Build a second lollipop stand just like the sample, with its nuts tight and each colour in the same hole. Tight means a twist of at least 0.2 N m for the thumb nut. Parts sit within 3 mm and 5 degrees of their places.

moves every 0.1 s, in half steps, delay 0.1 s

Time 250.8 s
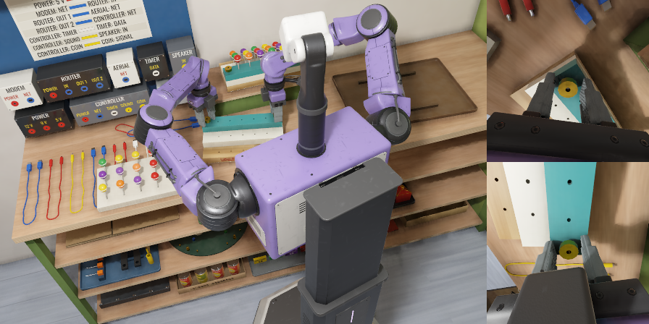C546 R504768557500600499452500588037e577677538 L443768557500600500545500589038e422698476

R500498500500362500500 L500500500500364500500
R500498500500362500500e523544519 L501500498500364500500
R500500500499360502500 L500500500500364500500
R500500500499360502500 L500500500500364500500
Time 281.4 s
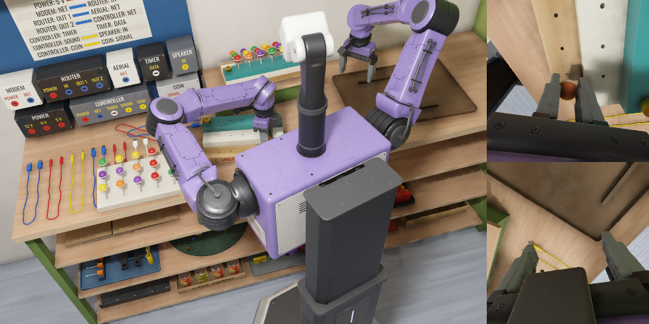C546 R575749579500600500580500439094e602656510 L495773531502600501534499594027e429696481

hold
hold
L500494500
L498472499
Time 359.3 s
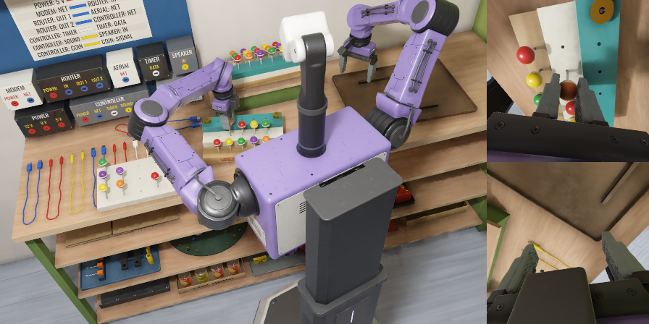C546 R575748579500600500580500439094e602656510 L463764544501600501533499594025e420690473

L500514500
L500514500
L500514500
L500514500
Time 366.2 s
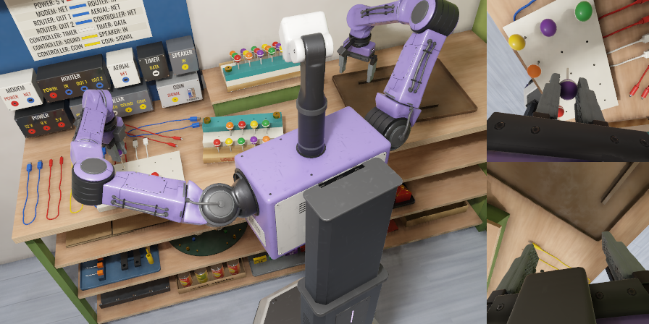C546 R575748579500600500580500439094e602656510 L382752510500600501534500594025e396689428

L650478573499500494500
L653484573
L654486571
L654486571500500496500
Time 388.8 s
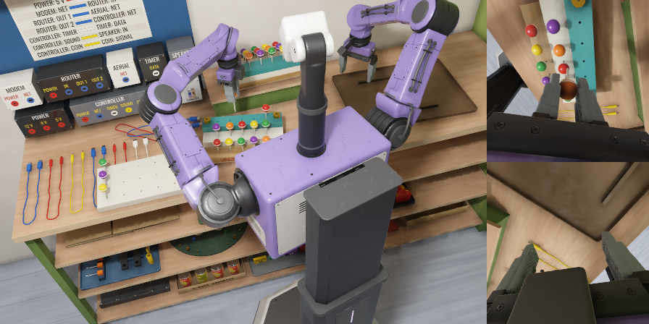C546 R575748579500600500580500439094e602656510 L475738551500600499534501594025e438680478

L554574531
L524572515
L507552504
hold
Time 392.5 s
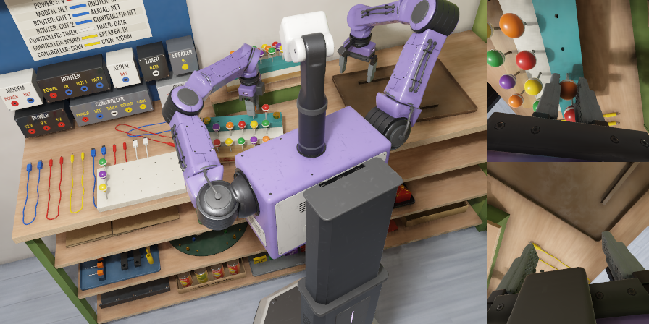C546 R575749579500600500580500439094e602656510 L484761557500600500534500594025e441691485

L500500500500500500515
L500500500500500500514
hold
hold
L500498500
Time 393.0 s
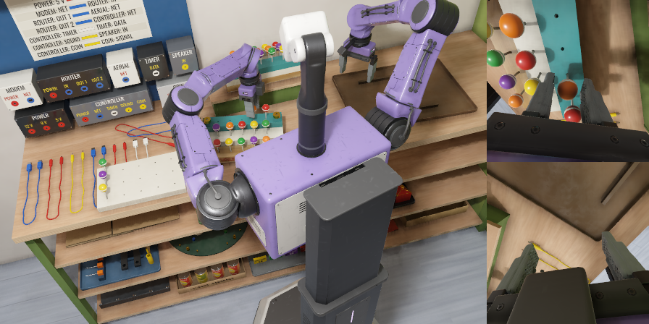C546 R575748579500600500580500439094e602656510 L484761557500600500534500594039e442692485

L498480499
L497456498
L472444488
L441448473
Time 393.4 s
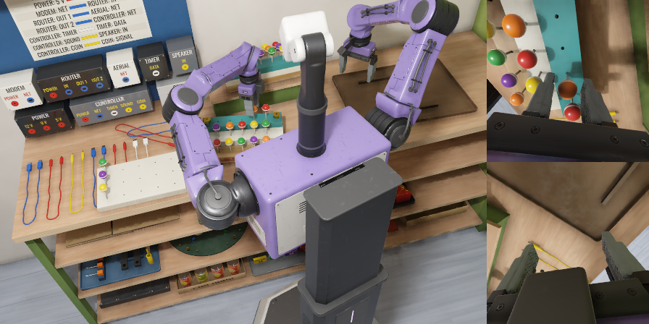C546 R575749579500600500580500439094e602656510 L484757557500600500534500594039e441689484

L403466459
L373486447
L356500440
L351506437
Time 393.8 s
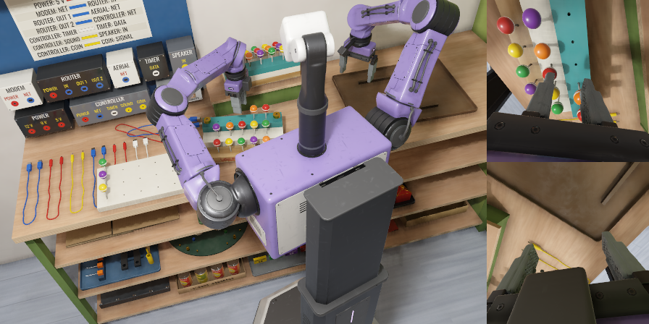C546 R575748579500600500580500439094e603656510 L465752549500600501534499594039e426684474

L350510434
L350510431
L350512431
L348512430
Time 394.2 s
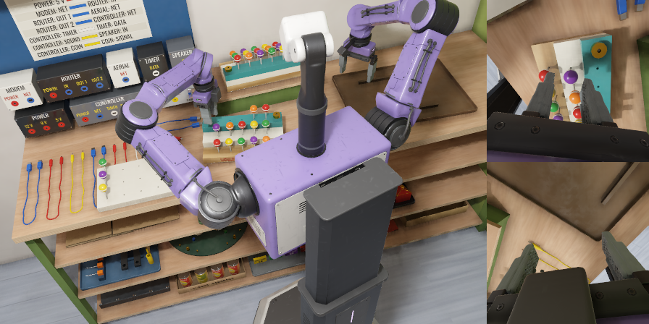C546 R575749579500600500580500439094e603656510 L443753540500600501534499594039e411684460

L348512430
L350512431
L350510431
L349510433
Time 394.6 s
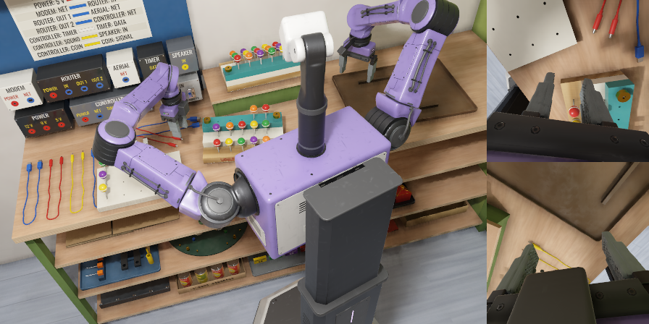C546 R575748579500600500580500439094e603656510 L418755529501600501534499594039e401686445

L349508433499500502500
L348508435
L348512435
L349516436
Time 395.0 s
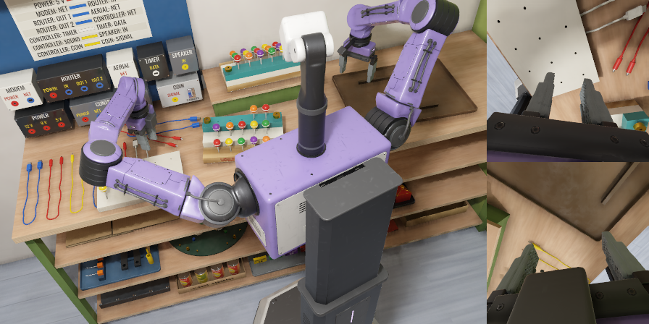C546 R575748579500600500580500439094e603656510 L390756517500600501534499594039e396689433

L351526437
L356534437
L375538444
L403534455
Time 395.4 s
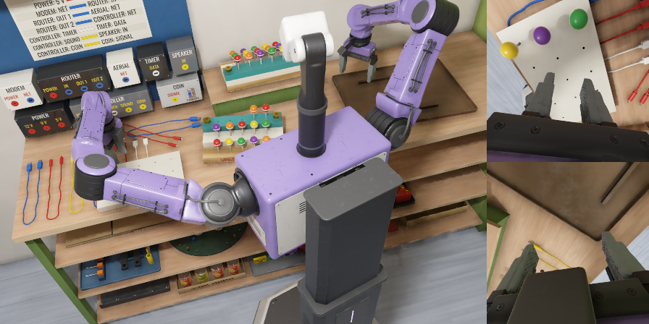C546 R575748579500600500580500439094e603656510 L367761507501600500534499594039e394693428

L440522472
L471512487
L489504495
hold
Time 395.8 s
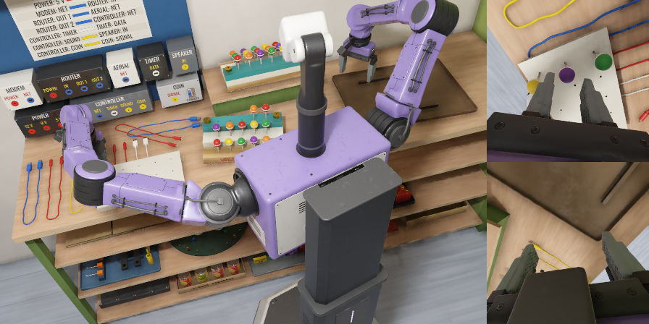C546 R575748579500600500580500439094e602656510 L359764503500600500534500594039e394695428

hold
hold
L499520497
L500538496
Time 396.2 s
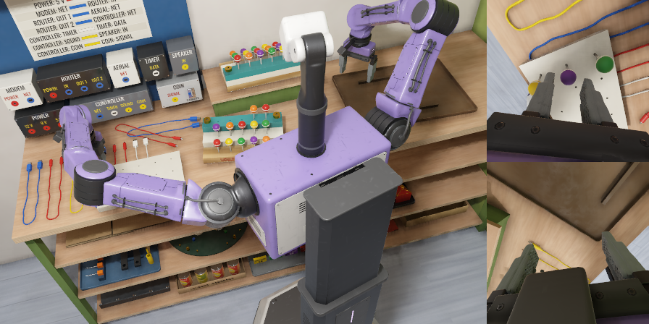C546 R575748579500600500580500439094e602656510 L359764503500600500534500594039e394695428

L500552496
L499552497
L499536497
hold
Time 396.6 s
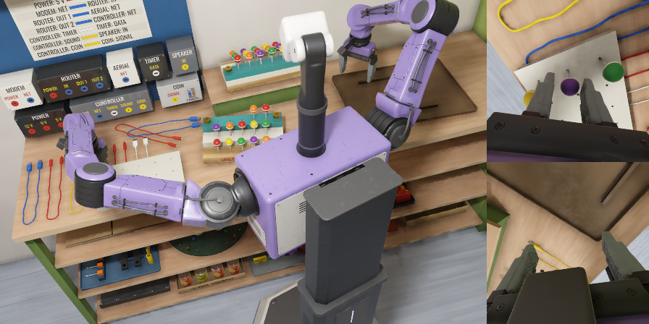C546 R575748579500600500580500439094e602656510 L359773502500600500534500594039e393698428

L500506500
hold
hold
L500500500500500500482
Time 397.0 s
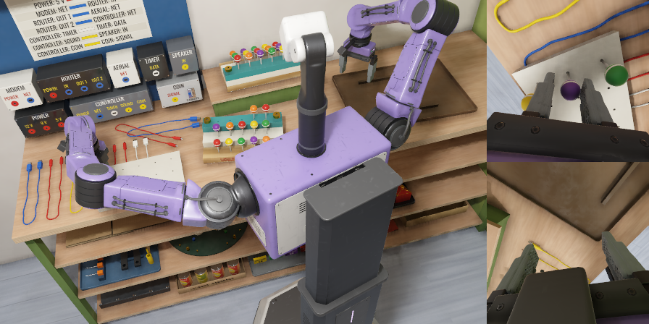C546 R575748579500600500580500439094e602656510 L359773502500600500534500594039e393699428

hold
hold
hold
L500496500
L500480500500500500494
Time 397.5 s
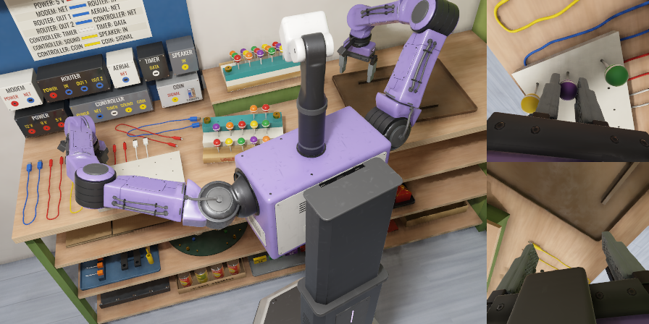C546 R575748579500600500580500439094e602656510 L359773502500600500534500594025e393699428

L500460500
L500446500
L500444500
L500460500
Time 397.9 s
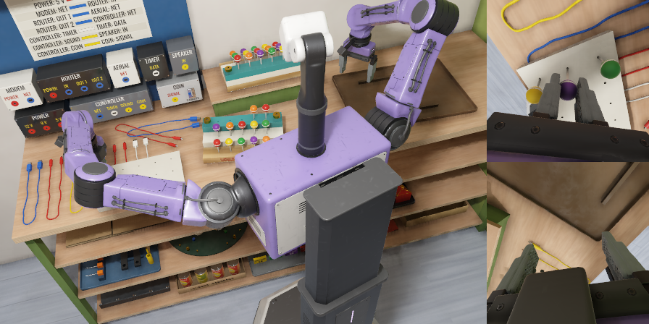C546 R575748579500600500580500439094e602656510 L359766502500600500534500594025e394696427

L500478500
hold
hold
hold
L502468501
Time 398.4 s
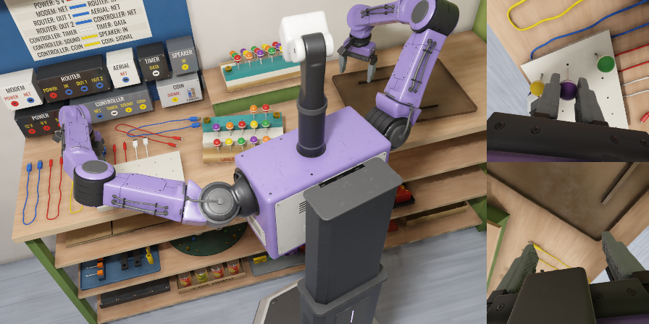C546 R575748579500600500580500439094e602656510 L359763502500600500534500594025e394695427

L510436504
L536406515
L568396530
L604414548
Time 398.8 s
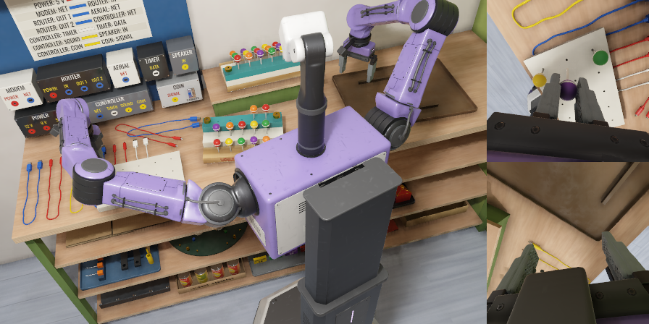C546 R575748579500600500580500439094e602656510 L363751504500600501534500594025e395690427

L632444560
L647470567
L652482570
L654488571
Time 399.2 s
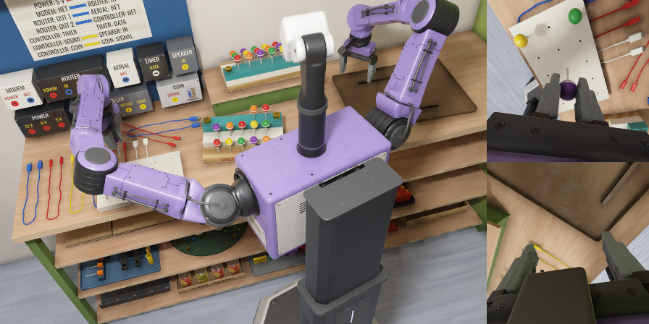C546 R575748579500600500580500439094e602656510 L383743513499600500534500594025e398685432

L655490572
L655490572
L655488572
L653490573
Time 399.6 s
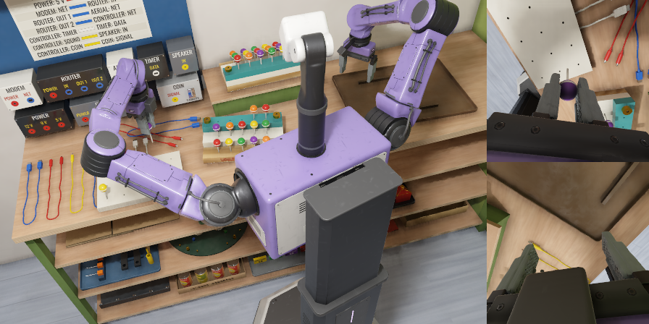C546 R575748579500600500580500439094e602656510 L408741525499600500534501594025e403681443

L653490573
L653490573502500497500
L654490574
L655490572
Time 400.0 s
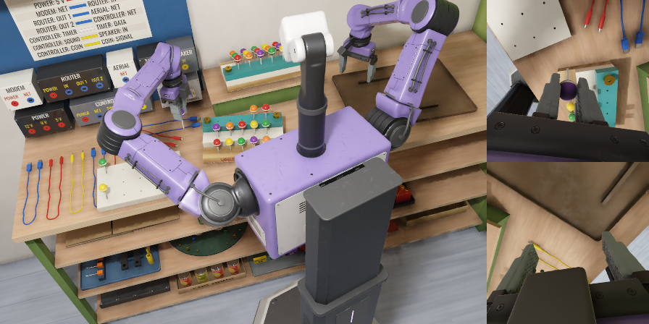C546 R575748579500600500580500439094e602656510 L433740537500600500534501594025e413679458

L657490573
L655494572
L650504569
L627530557
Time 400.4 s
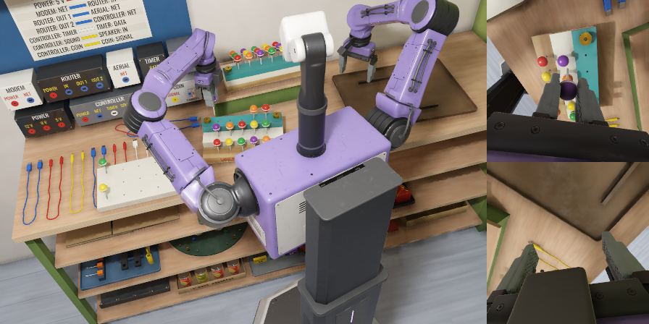C546 R575748579500600500580500439094e602656510 L459738549500600500534500594025e428679473

L593558543
L554574526
L524574515
L506552506
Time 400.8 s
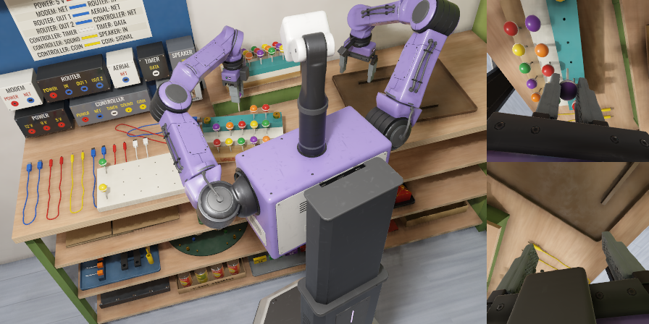C546 R575749579500600500580500439094e602656510 L474747556500600500534500594025e436685481

hold
hold
L500502500
hold
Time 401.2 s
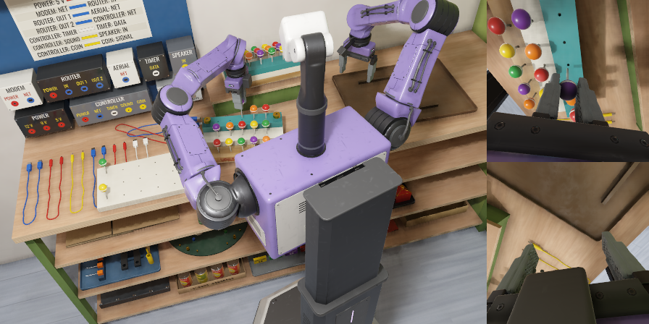C546 R575748579500600500580500439094e602656510 L474752556501600500534500594025e436687481

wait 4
L500502500
L496504502
L495508504
L496510502
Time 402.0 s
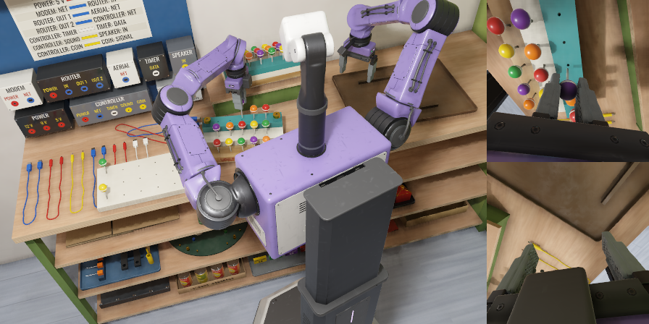C546 R575748579500600500580500439094e602656510 L474753556501600500534500594025e436687481

L497514501
L500514500
L500516500
L500514500
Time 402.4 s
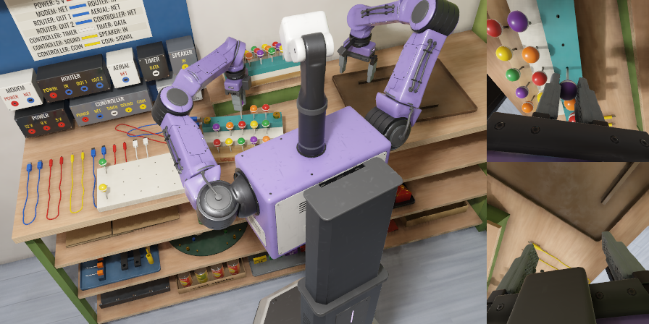C546 R575748579500600500580500439094e602656510 L473755557500600500534499594025e436689482

L500514500
L500514500
L500514500501500498500
L498514499
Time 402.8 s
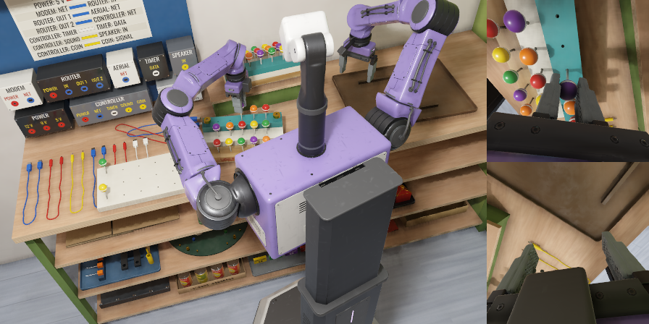C546 R575748579500600500580500439094e602656510 L474757557501600500534499594025e435690482

L498514499
L500516500
L500516500
L500514500
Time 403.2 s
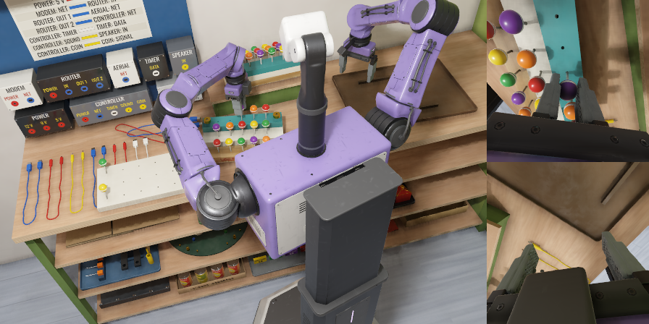C546 R575748579500600500580500439094e602656510 L473760557501600501534499594025e435691482

L500510500
hold
hold
L500500500498500499515
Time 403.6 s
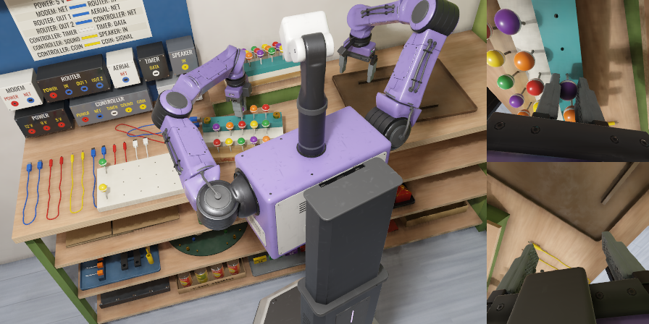C546 R575748579500600500580500439094e602656510 L473761557501600501534499594025e435692482

L500500500498500499514
hold
L500482500
L498454499
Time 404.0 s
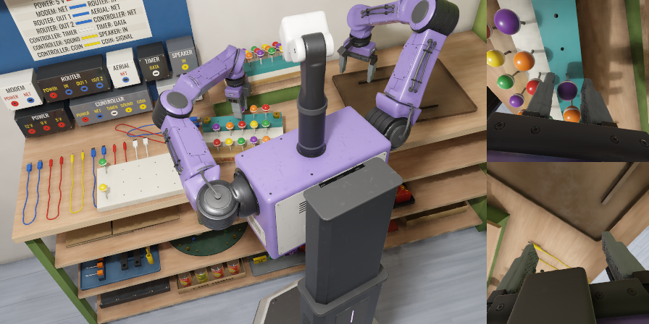C546 R575749579500600500580500439094e602656510 L473761557502600500534500594039e435692482

L479440492
L444444480
L405464467
L372486456
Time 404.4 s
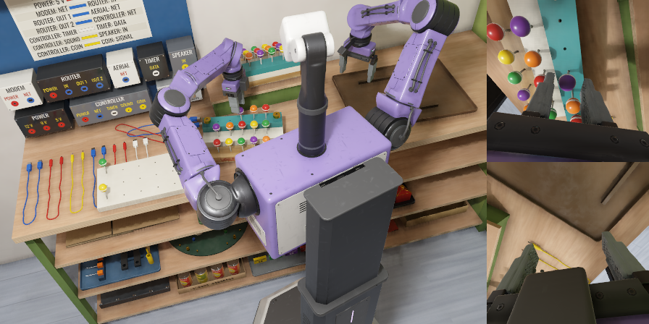C546 R575749579500600500580500439094e603656510 L469753555502600500533499594039e430687478

L353500449499500502500
L345508447
L343508446
L341510445e431500425
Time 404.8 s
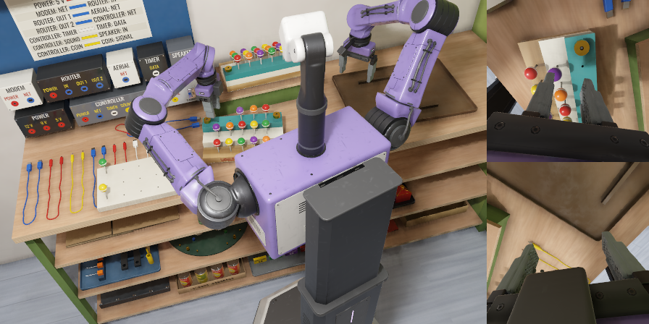C546 R575748579500600500580500439094e602656510 L441752546501600500533499594039e415686466

L341510445e440500426
L341510445
L344510444
L344512444
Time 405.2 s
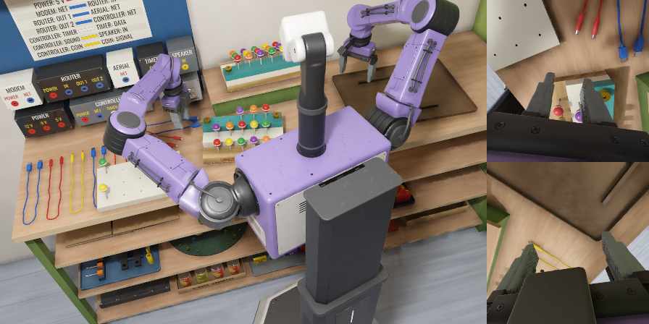C546 R575748579500600500580500439094e603656510 L415754537501600500534499594039e406686454

L346510445
L345510447501500503500
L345514447
L343516446
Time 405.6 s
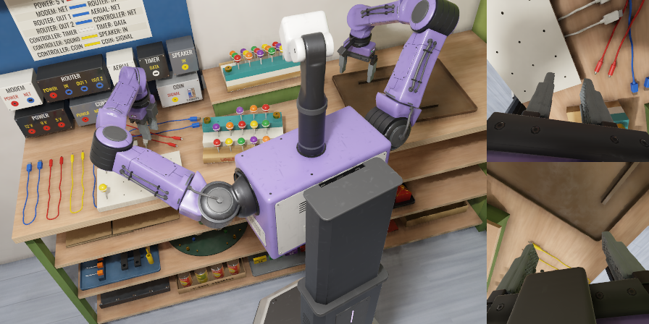C546 R575748579500600500580500439094e603656510 L393755530501600500534499594039e400689446

L346524445
L348532449
L368536454
L395536464
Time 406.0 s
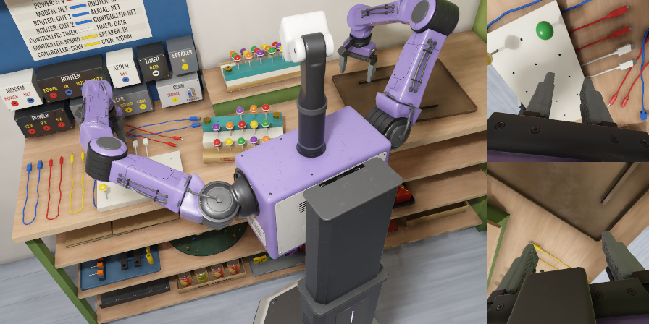C546 R575748579500600500580500439094e603656510 L367760521501600500534499594039e398694444

L432526477
L465514488
hold
hold
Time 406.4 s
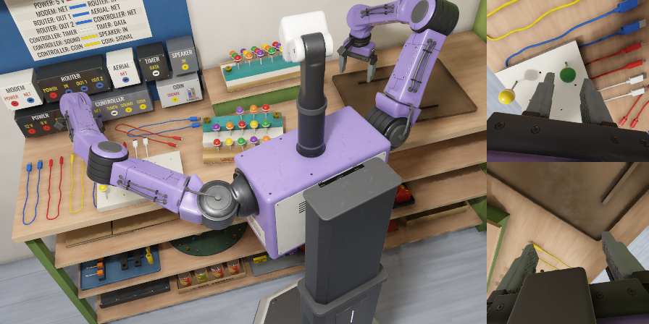C546 R575748579500600500580500439094e602656510 L356764517501600500534499594039e398697445

hold
hold
L500514500
L501528498
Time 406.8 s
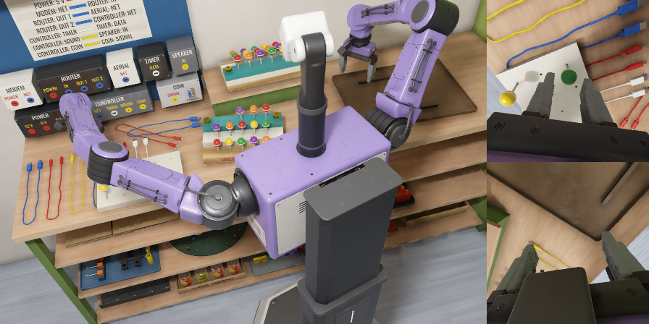C546 R575748579500600500580500439094e602656510 L356765517500600500534500594039e398697445

L501540498
L501542498
L501540498
L501534498
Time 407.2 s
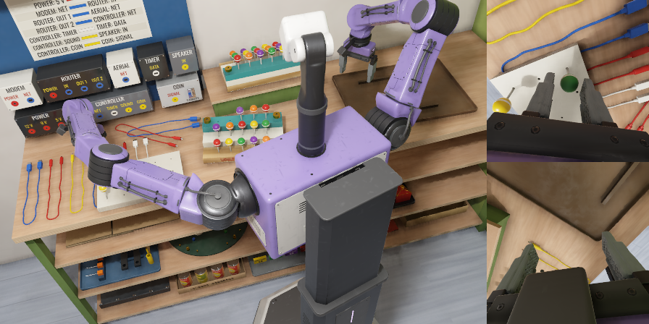C546 R575748579500600500580500439094e602656510 L356771517500600500534500594039e397700445

L500524500
hold
hold
hold
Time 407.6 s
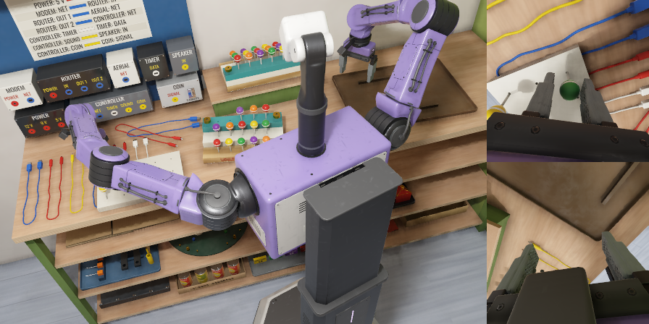C546 R575748579500600500580500439094e602656510 L356774517500600500534500594039e397701445

L500500500500500500482
hold
hold
hold
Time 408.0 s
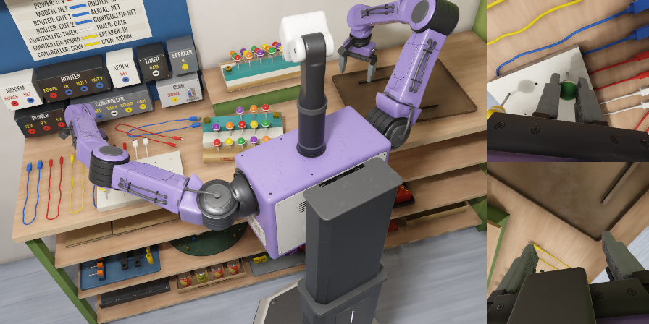C546 R575748579500600500580500439094e602656510 L356774517500600500534500594025e397702445

L501496498
L500480500500500500494
L500462500
L499446502
L500444500
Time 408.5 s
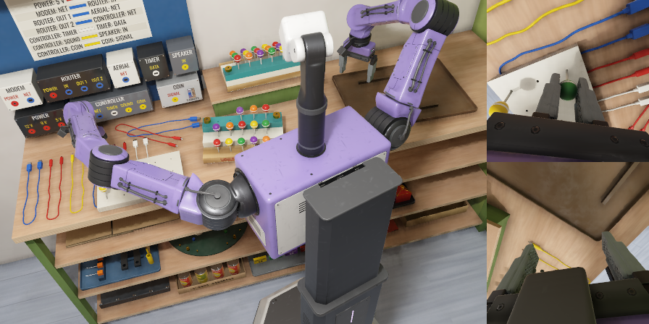C546 R575748579500600500580500439094e602656510 L356768517500600500534499594025e397699445

L500458500
hold
hold
hold
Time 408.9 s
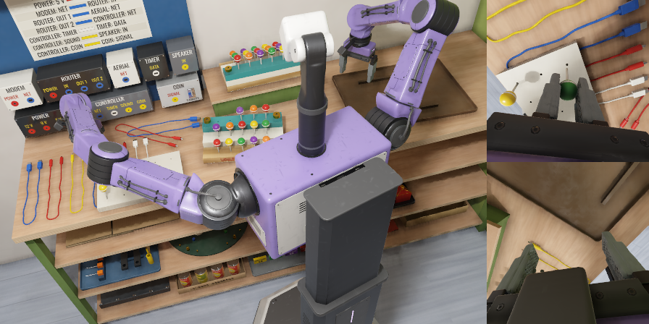C546 R575748579500600500580500439094e602656510 L356764517500600500534500594025e398697445

hold
L503468502
L511436505
L538406514
L571396525
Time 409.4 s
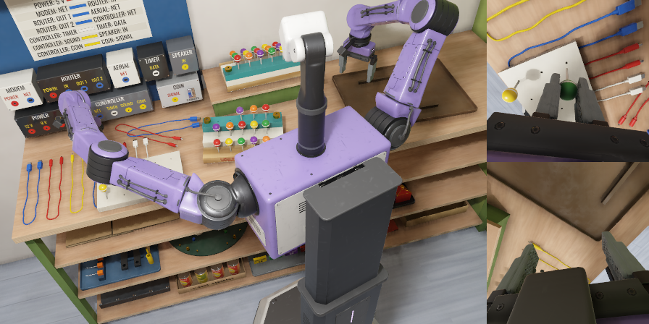C546 R575748579500600500580500439094e602656510 L357758517500600501534499594025e398694444

L607414540
L634442550
L651468556
L659480558
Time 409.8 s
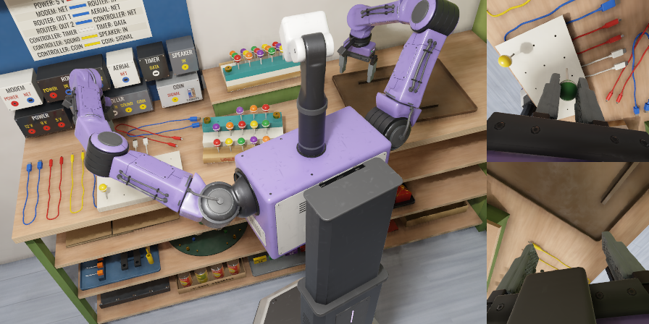C546 R575748579500600500580500439094e602656510 L377744525500600500534500594025e401686444

L661486559501500498500
L661486559
L661486559
L661488559502500497500
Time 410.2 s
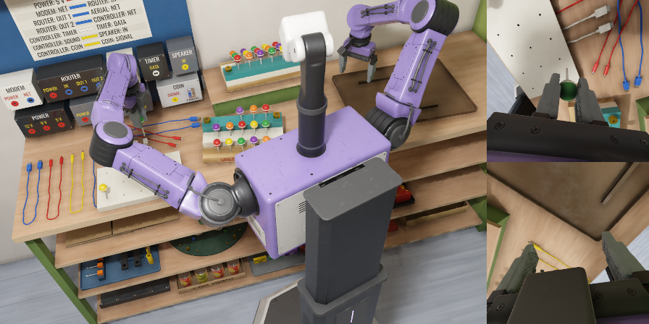C546 R575748579500600500580500439094e602656510 L401742534500600501534499594025e406682450

L659488558
L659490558
L662488557
L662488557
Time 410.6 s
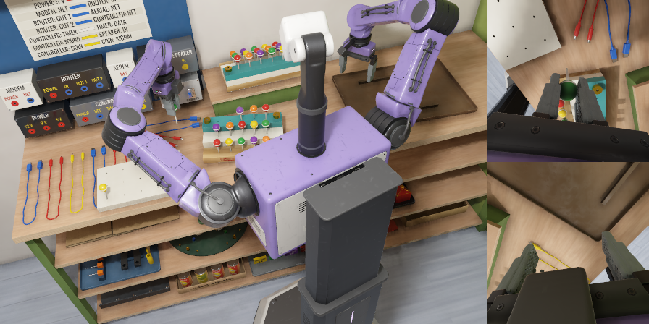C546 R575748579500600500580500439094e602656510 L427740543501600501534499594025e414680461

L661490559
L655498558
L629524549502502497500
L599554537
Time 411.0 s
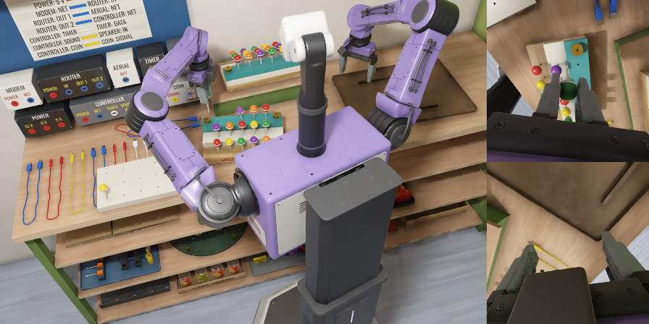C546 R575748579500600500580500439094e602656510 L454739553501600501534499594025e428681474

L559572522
L527572510
L507550504
hold
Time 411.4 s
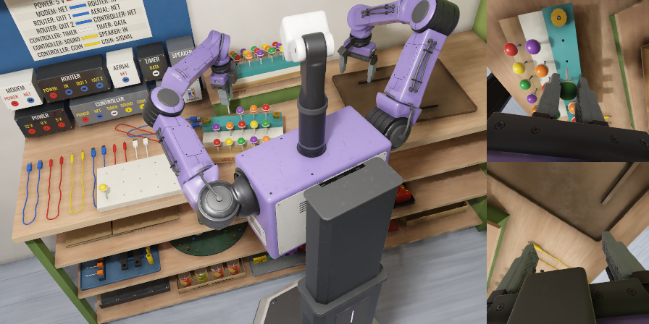C546 R575749579500600500580500439094e602656510 L464749557502600501534498594025e430687478

L500510500
hold
hold
hold
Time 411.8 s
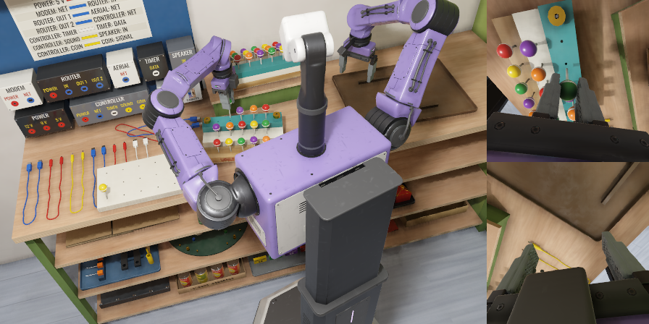C546 R575748579500600500580500439094e602656510 L464752557502600502534497594025e430687478

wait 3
L498502499
L497506498
L494510499
L494512499
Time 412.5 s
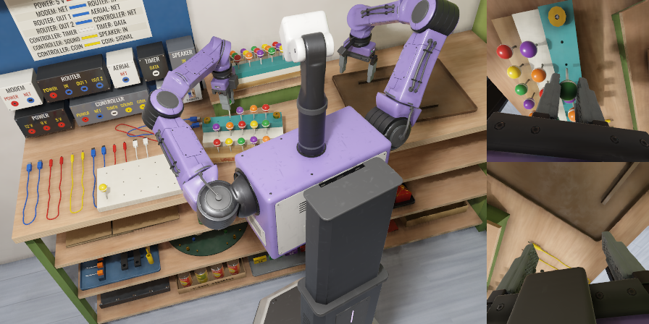C546 R575748579500600500580500439094e602656510 L463752557502600502534498594025e430688478

L497512498
L498514499
L500514500
L500516500
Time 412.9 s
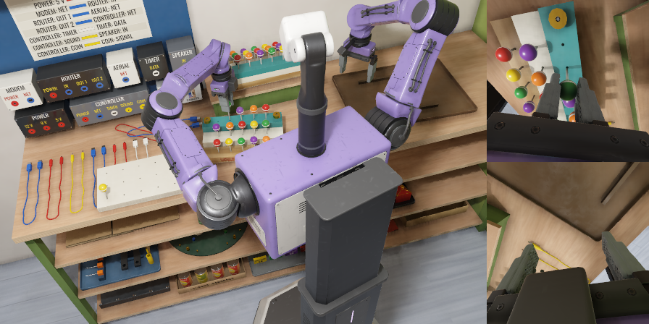C546 R575748579500600500580500439094e602656510 L463755557502600502534498594025e429689478

L500516500
L500514500
L500514500
L501514498
